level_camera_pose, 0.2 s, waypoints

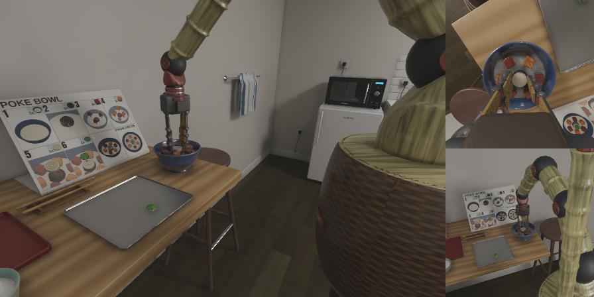R -160 284 782, 0 100 -1, -80 -1 -60, 35. Base. Camera 1242, 1 35 94, 100 -2 0
R460571446500600499420499440035 B500500500

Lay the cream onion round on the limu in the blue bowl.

R460571446499600499420499440050
